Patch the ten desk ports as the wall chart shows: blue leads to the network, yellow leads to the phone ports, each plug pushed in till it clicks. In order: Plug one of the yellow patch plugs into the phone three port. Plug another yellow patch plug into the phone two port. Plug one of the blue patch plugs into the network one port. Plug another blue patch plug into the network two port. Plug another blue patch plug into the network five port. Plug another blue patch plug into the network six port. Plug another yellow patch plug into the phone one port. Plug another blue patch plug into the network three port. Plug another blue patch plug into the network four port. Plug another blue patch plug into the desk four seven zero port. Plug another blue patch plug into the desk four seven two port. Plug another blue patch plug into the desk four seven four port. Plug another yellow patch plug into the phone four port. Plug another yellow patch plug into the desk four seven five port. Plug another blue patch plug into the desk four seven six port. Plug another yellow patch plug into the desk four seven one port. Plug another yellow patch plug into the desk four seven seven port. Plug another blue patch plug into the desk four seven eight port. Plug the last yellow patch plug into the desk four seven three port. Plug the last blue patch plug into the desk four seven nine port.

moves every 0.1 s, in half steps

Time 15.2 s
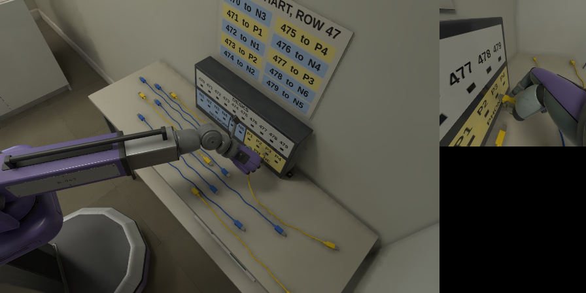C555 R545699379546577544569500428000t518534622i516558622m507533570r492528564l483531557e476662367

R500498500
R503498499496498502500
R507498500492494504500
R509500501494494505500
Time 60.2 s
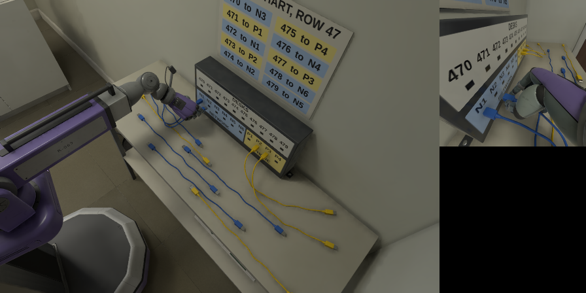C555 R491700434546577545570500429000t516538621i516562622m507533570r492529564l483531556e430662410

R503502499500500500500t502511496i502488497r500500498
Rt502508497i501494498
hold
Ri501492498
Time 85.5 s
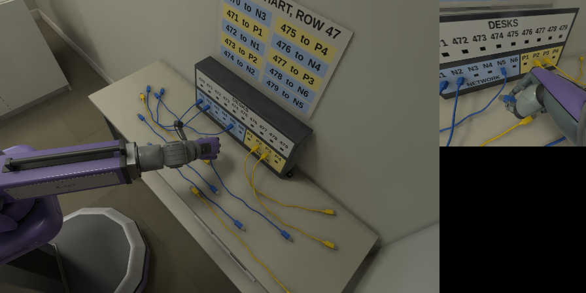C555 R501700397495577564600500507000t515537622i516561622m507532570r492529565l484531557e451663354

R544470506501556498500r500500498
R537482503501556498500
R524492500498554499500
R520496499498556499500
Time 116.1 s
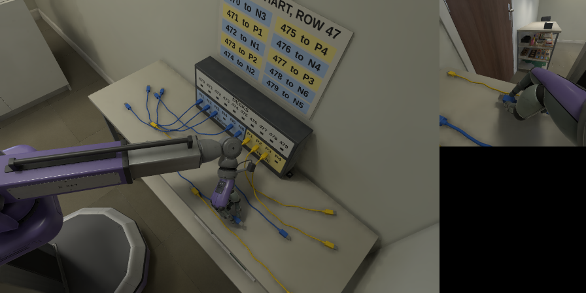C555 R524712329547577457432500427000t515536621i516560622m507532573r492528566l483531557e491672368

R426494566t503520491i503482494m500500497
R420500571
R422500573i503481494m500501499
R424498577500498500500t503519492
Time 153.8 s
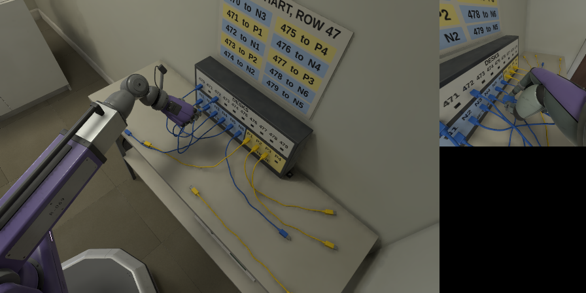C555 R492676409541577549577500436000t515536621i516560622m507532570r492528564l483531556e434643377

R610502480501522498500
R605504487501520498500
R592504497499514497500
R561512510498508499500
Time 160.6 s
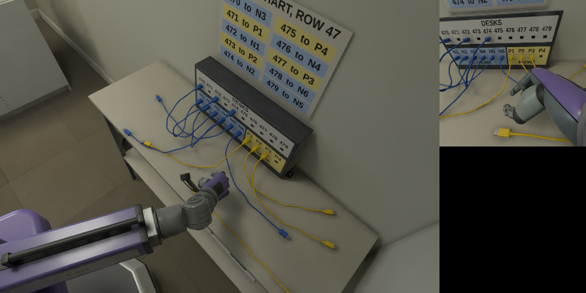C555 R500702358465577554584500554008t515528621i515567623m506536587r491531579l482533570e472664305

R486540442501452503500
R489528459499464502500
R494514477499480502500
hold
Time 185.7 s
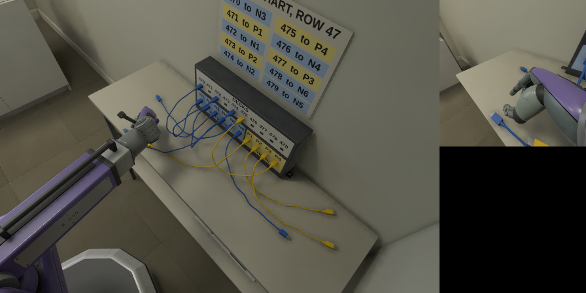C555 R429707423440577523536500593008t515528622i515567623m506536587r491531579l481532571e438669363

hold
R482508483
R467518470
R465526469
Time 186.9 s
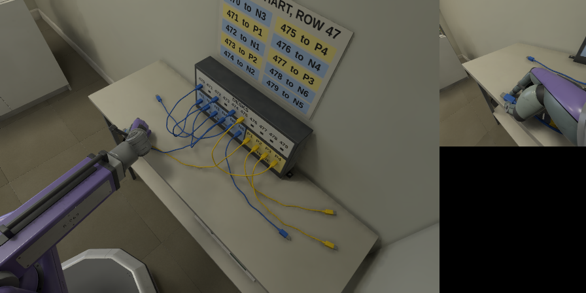C555 R421717416440576523535500594000t516535621i516563622m506535585r491531577l482531569e431676357

Rt501515494i502485496m500498496r500499496l502499496
Rt501515495i502484496m500498496r500499496l502499496
Rt502515495m500498496r500499496l501499496
Ri503483495m500499496r500499496l501499496
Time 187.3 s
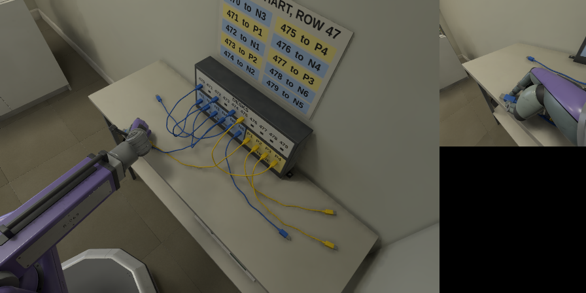C555 R421717416440576523535500594000t514536621i516561622m507533580r492530573l483530563e431676357

Rt503518493i503482494m500499496r500499496l501500496
R501500498m500499496r500499496
Rt504519492i503481494m500499496r500499496l500500498
Rm500499496r500499496l500500498
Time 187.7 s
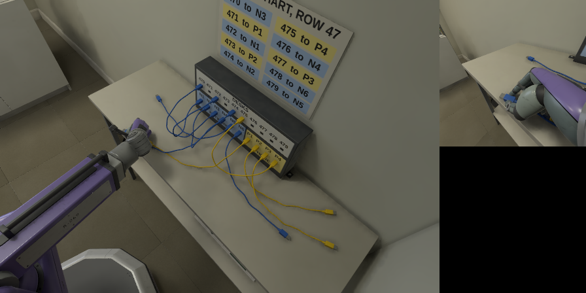C555 R421717416440576523535500594000t515537621i516562622m507532575r492528568l484530559e431676357

Rm500500496r500500496
R509484501501502498500
R523458506501506498500i503480494m500500497r500500497l500501499
R543436505500516500500
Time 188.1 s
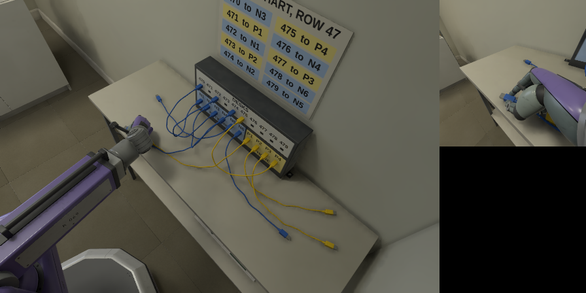C555 R424711417441577525538499592000t515537621i516562622m507532572r492528566l483530557e432673357

R567426502500532500500m500501498r500500497
R584426497500542500500
R592428497502544501500
R598428494502546501500
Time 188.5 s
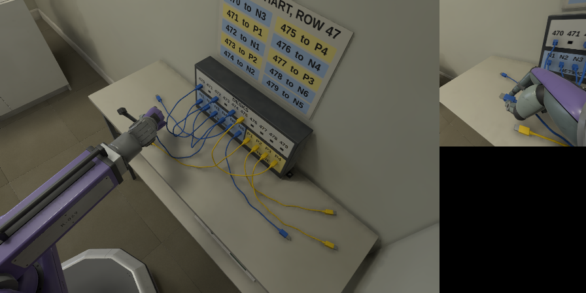C555 R442696418450576541563500578000t515537621i516562622m507533570r492528564l483531556e437661354

R602428489500548500500
R602434482501550498500
R599444475501550498500
R595456467501552498500
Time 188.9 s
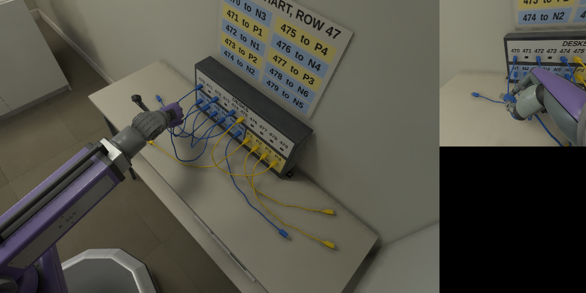C555 R464683415467576556586500551000t515537621i516562622m507533570r492528564l483531556e442651351

R593466459500554500500
R588474456498554499500
R584478455498554499500
R578488456499554497500
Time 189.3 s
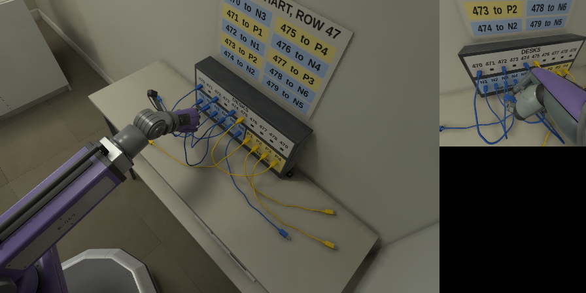C555 R483678407490577563599500516000t515537621i516562622m507533570r492528564l483531556e445646349

R572498455501556498500
R569500452501554498500
R569492448498554499500
R571488449498556499500
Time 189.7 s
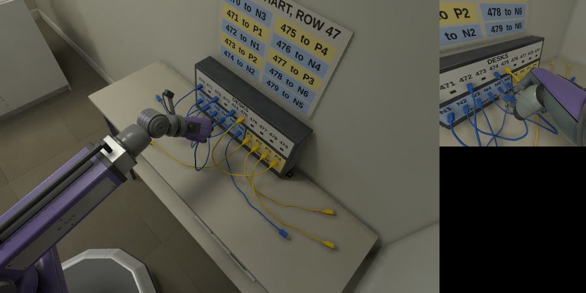C555 R498677397514576563597500478000t515537621i516562622m507533570r492528564l483531556e447645349

R572490455498556499500
R581492466498556499500
R591488480498554499500t505519492
R594490494498548499500
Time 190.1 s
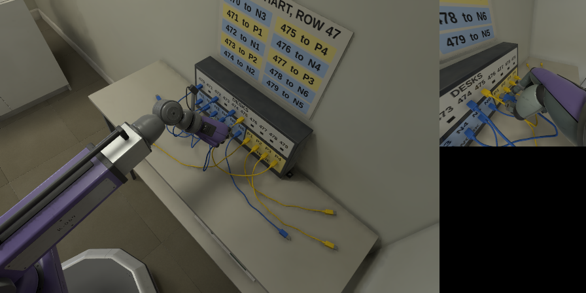C555 R517675391537577553582500443000t516538621i516562622m507533570r492528564l483531556e455643357

R588500506498540499500
R568514514498528499500
R542526516
R518524512
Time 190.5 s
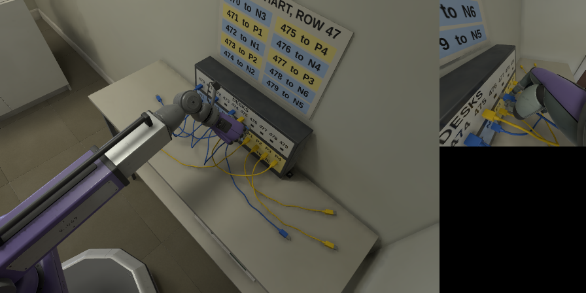C555 R529679394545577545572499430000t517538621i516562622m507533570r492528564l483531556e468644369

R507512504
R500502500
Rt502518493
hold
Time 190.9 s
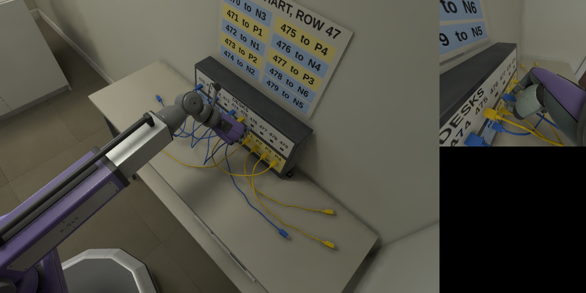C555 R530680394545577545572499430000t517538621i516562622m507533570r492528564l483531556e468646370

hold
hold
R504496501501496503500
R507496504498492506500
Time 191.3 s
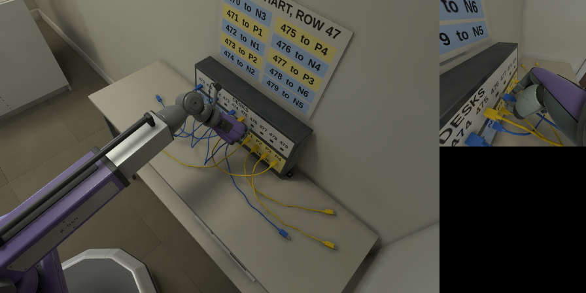C555 R530680395543577546573500432000t517538621i516562622m507533570r492528564l483531556e469646370

R508496506498492506500
R508496506
R511496505
R508498506
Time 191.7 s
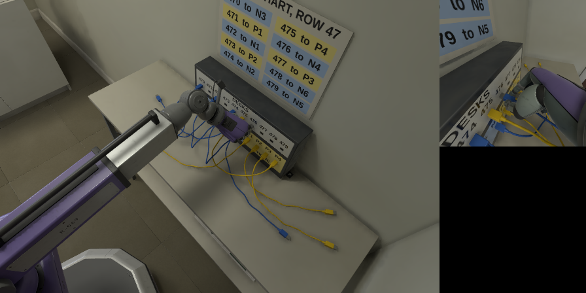C555 R532679396540579547575501434000t516538621i516562622m507533570r492528564l483531556e472644371

R505500503
hold
hold
R503500507t504522490i504476492r500501499
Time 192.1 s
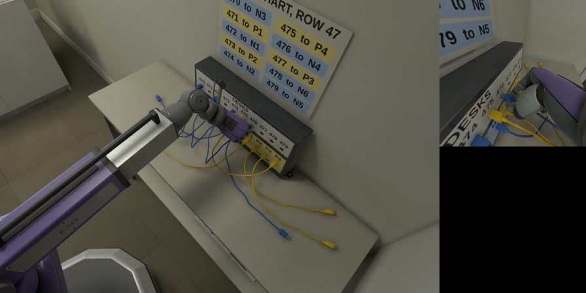C555 R532679397540579546575501434000t516538621i516563622m507533570r492528564l483531556e472645371

R507500514t505528484i505468487
R509502518t505529484i504466486
R511502522i502465484
R516502523i505467486
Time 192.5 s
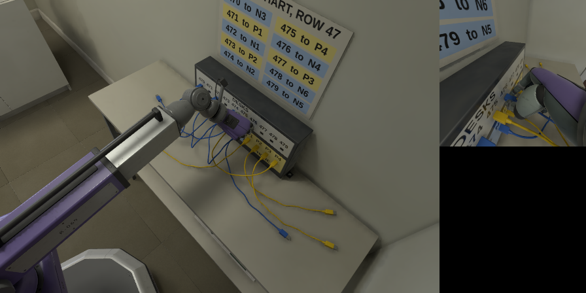C555 R534679399541579546574501433000t514540620i516564622m507533570r492529564l483531556e474645374

R517504521
R512504518t506527485i506466486
hold
hold
hold
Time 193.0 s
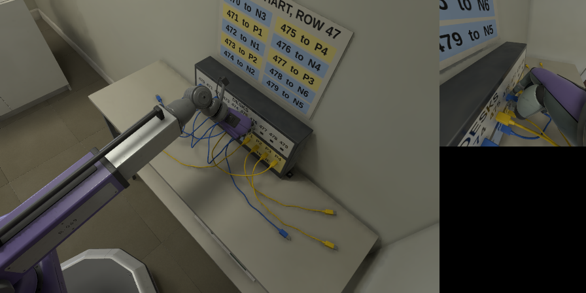C555 R535679400541579546574501433000t511541620i515565623m507533570r492529564l483531556e475644375

hold
R504504505t508524487i506468488r499500498
R499502497t506517492i504477493r500500499
R499502497t501506498i501492499
Rt499500500i500501500r501500500
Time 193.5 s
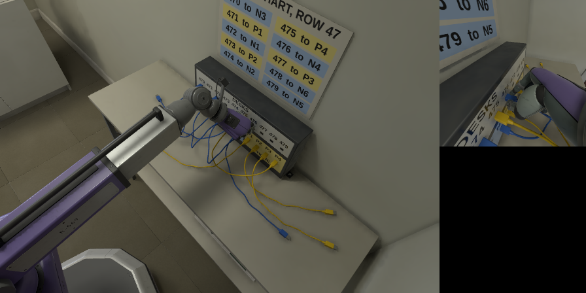C555 R534679399541579546574501433000t512540620i516565623m507533570r492529564l483531556e474644374

hold
Rt499500499i500501500
R501500498t499500499r499500500
Rt499498499i500502500
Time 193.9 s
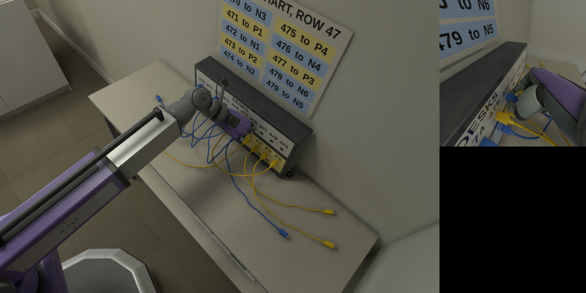C555 R534680399540579547575501434000t511538620i515567623m507533570r493529564l483531557e474645374

R499498497t501491501i500506500m500500504r499500503l500500503
Rt503487501i500506500m500501506l500500505
Rt503490502i500503500m500502511r499501509l500501510
Rt502496501i499499500m500501506l500500506
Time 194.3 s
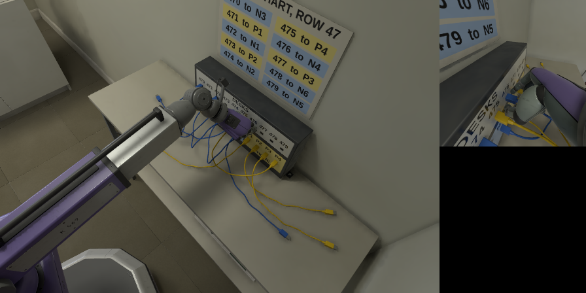C555 R534680399540579547575501434010t514528621i515572623m507534579r492529572l483531564e474645374

R502498494t502498501i500498500m500501503r499501506
R506498492i500497500m500501503r500501503l500501502
R506498492r500501503l500501503
Ri500498500r500501503l500502505
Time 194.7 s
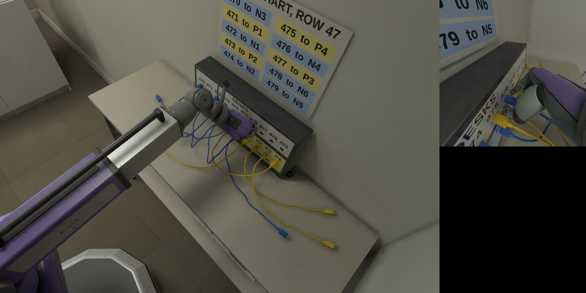C555 R535680398540579547575501434011t515527622i515569623m507535582r491531577l482532567e475645373

Rm499501505l500501504
hold
hold
Rm500501501l500500501
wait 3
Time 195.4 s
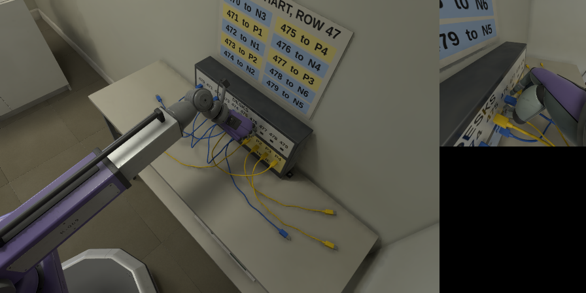C555 R535680398540579547575501434011t515527622i515568623m506536587r491531579l482532570e475645373

R488470482500496500500t500501500i500497500
R473448469502490501500i500499500
R446452469502476501500i500499500
R429476481503460499500
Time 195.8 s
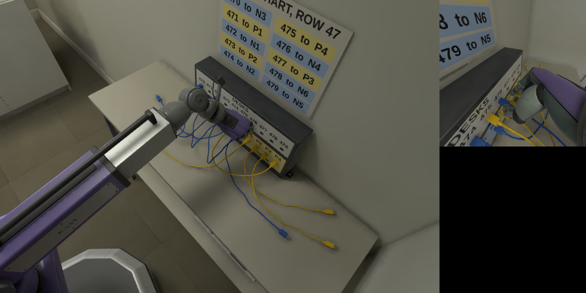C555 R530672394536579550580502440009t515527622i515567623m506536587r491531579l482532570e470639365

R415502493503448499500
R411520500503440499500
R411522507503438499500
R412514508503438499500
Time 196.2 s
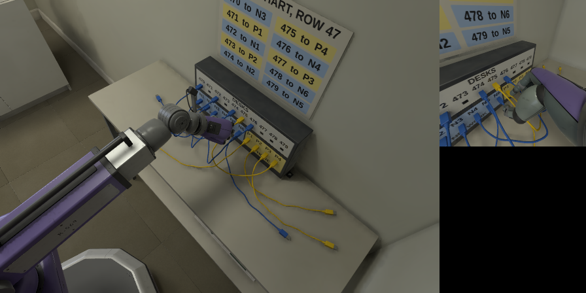C555 R511675395514578561597501476009t515527622i515567623m506536587r491531579l482532570e458642350

R411516510502436501500
R411524510503436502500
R413536511503436502500
R414544509502436501500
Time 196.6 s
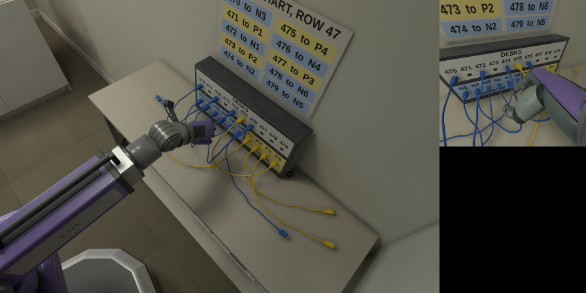C555 R491680397486577562598502520009t515527622i515567623m506536587r491531579l482532570e453647340

R414540509502436501500
R413532511502436501500
R414528512502436501500
R413530514502434501500
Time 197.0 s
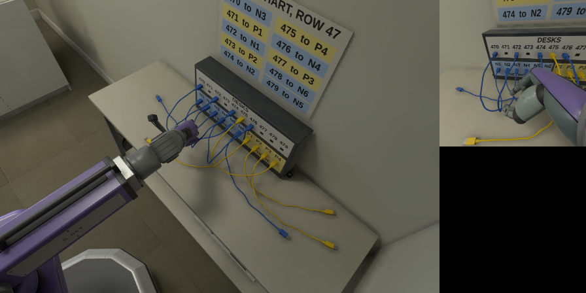C555 R472688399461577550579501561009t515527622i515567623m506536587r491531579l482532570e453653338

R412542515502436501500
R415554515502440501500
R433548510502452501500
R455532506501468503500
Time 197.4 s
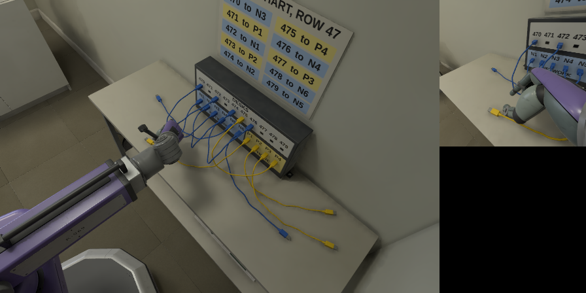C555 R454697401444577532549500587009t515527622i515567623m506536587r491531579l482532570e453661342

R477516501501484503500
R493506500
R501502498500498500500
R501500498
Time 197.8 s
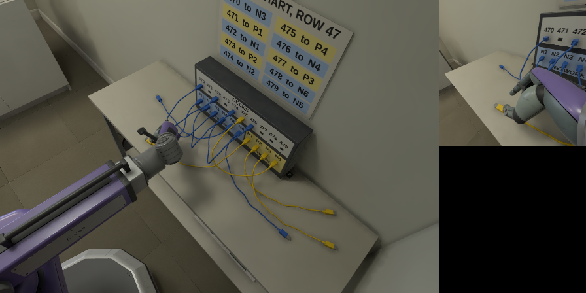C555 R452700402442576528542500591009t515527622i515567623m506536587r491531579l482532570e454663344

hold
R498502499
R489522505500504500500
R479544510500508500500
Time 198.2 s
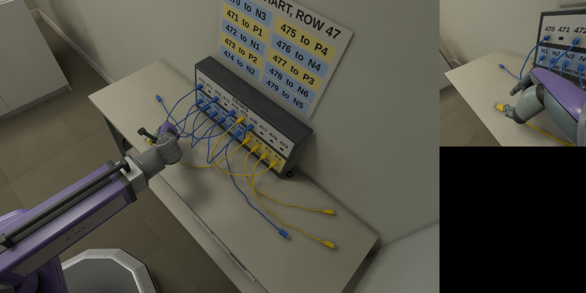C555 R451700402442576528542500591009t515527622i515567623m506536587r491531579l482532570e453664344

R469556513498510499500
R469558513498510499500t500501500i500498500
R478550511500508500500t500502500i500497500r500500499
R487538508t500507498i501492498m500499498r500500497l500500499
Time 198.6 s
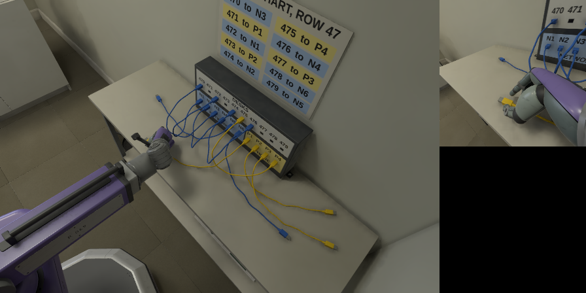C555 R445713405444576531549500587008t516528622i515565623m506536587r491531579l482532570e446674346

R493522503t500502500i500499500m501500500r500500499l500500501
Rt500503499i500497499m500499500r500500499l500500501
Rt500507498i501492499m500499498r500499497l501500498
Rt502515494i503483495m500498496r500499496l502499496
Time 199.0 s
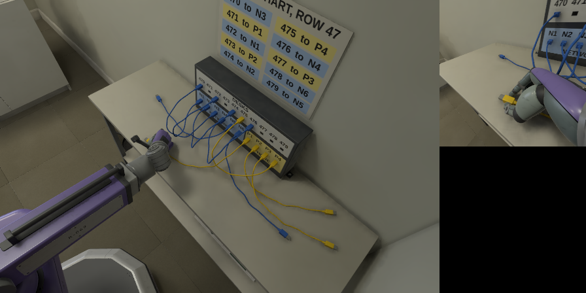C555 R444717406444576531549500587000t515533621i516560622m506536586r491531577l482532570e445676346

Rt502517494i503482495m500498496r500499496
Rt502519493i503481493m500498496r500499496l502499496
Rm500498496r500499496l501499496
Rt502520493i503481493m500499496r500499496l501499496
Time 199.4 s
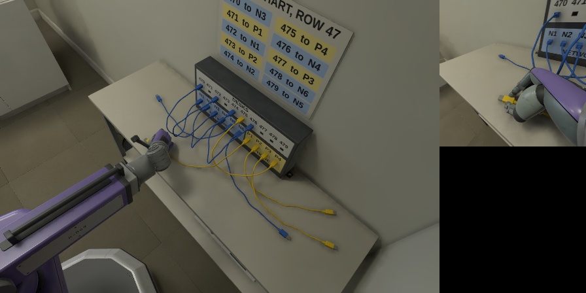C555 R444716406444577531549500587000t515534621i516558621m506533580r492530573l483530564e445676346

R500498500m500499496r500499496l501500496
Rm500499496r500499496l501500497
Rt503520492m500499496r500499496
Rm501499496r500499496l500500498
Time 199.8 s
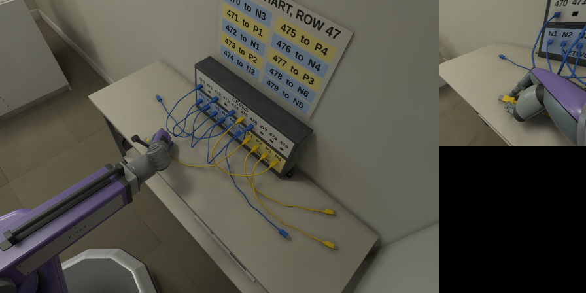C555 R444716406444577531549500587000t515534621i516559621m507532575r492529568l484530559e445676346

R506482499500502500500
R516454501500504500500m500500497r500500496l500501499
R527426504500510500500
R535404509501520498500
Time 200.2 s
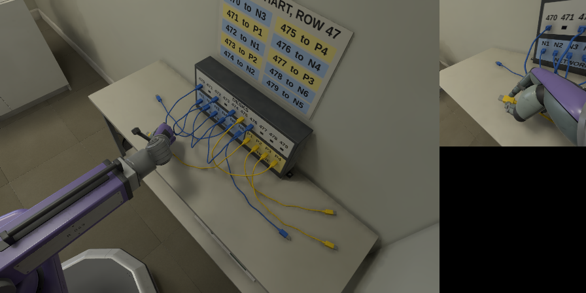C555 R448706407446577534554501584000t515534621i516559622m507532572r492528565l483531557e446669346

R539398517501532498500i504480493m500501498r500501497l501500500
R544402525500542500500
R546416529500550500500
R543436529500554500500t505519493
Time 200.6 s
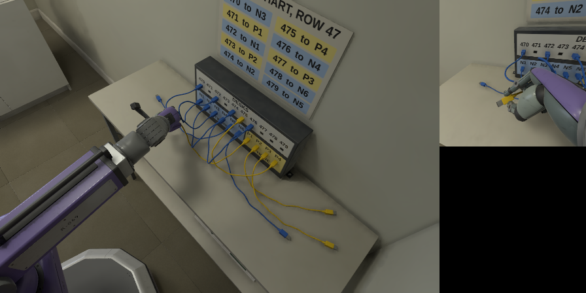C555 R458687413459577549577501563000t510539620i529554621m507532570r492529564l483531556e444653349

R537450527503556499500
R530458523503554499500t508518493
R526464518501554498500
R526468515501556498500t509516494i491483493
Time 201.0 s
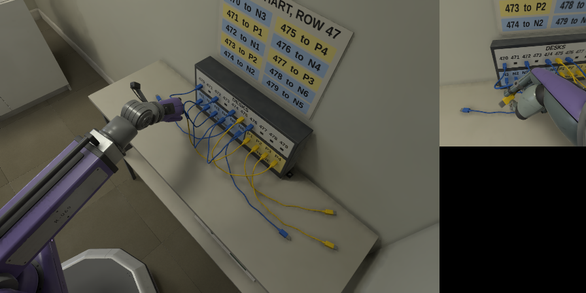C555 R466678419481577561596501529000t508544618i528552620m507533570r492529564l483531556e437646355

R525476512501556498500t509513495i491485494
R526484508500556500500t505509498i497491495m500500501r499500499l500500502
R527494506498556499500t506510498i500489495
R530502506498556499500t507511497i501489494m500500501
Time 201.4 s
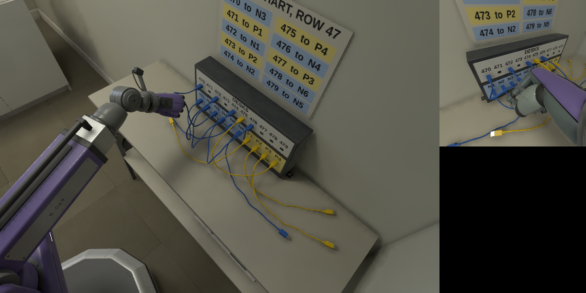C555 R472675421506577564599501489000t509548618i519545618m507533571r492529565l483531557e430643365

R530508509498556499500t508513495i502487493
R533512512501556498500t508515494i502486493m500499500l501500501
R537506520499556497500l501500500
R544496528498556499500m500499499r500500498
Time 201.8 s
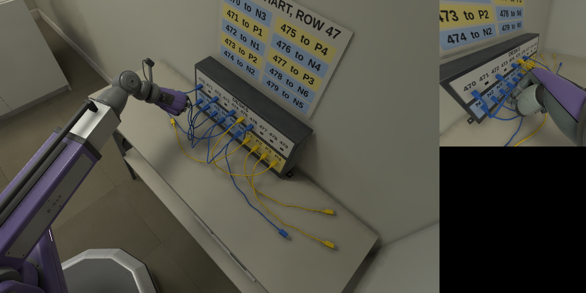C555 R481676424531576557588500452000t508548618i519541616m507533571r492529565l483531557e429644380

R547492537499552502500
R550496541499548502500
R544508539498534499500
R534522532498516499500
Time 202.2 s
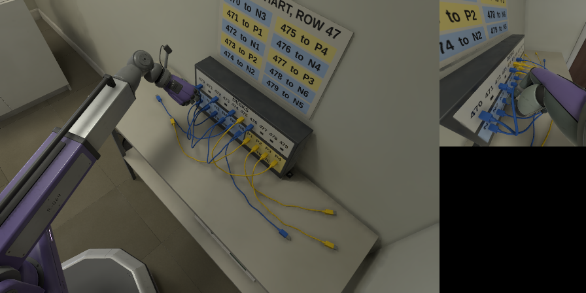C555 R491677432546577545570500429000t508548618i519541616m507533571r492529564l483531556e435642402

R521524519
hold
R501500498500500500500
Ri502491495
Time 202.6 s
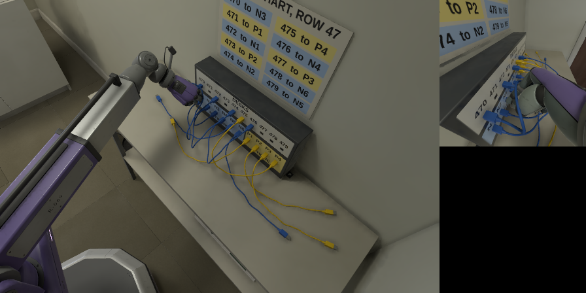C555 R492679434546577544570500428000t508548618i519541616m507533571r492529564l483531556e438645406

hold
R492498490499500502500
R479498478496500507500
R468498469492500509500
R463496463489502512500
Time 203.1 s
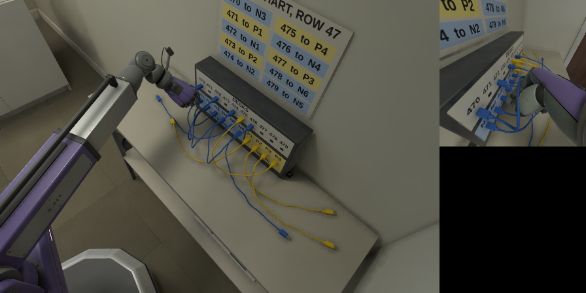C555 R490679431544579543570500428000t508548618i519540616m507533571r492529564l483531556e436644403

R461496461489502512500
R460494463490500510500
R457492464492500509500
R455490462492500509500
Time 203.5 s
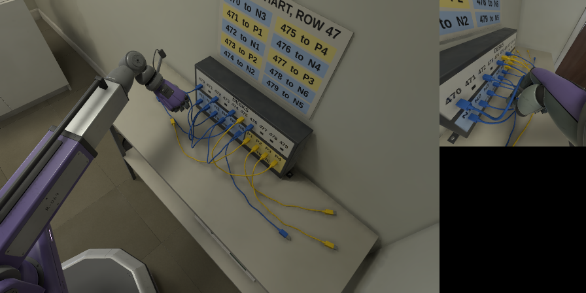C555 R480679422538585536569500428000t508548618i519540615m507533571r492529564l483531556e430641398

R451488462493500507500
R448486462
R451486465498502503500
R463488470498502503500
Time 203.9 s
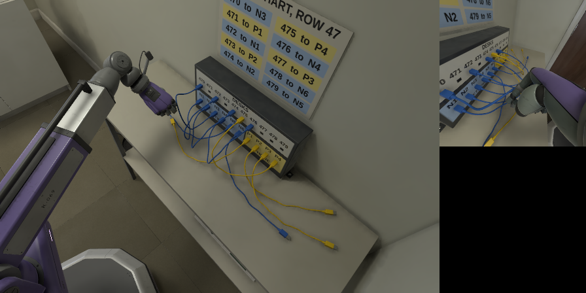C555 R469677414535588533569500428000t508548619i519540615m507533571r492529564l483531556e422638392

R475492480
R488496489
hold
hold
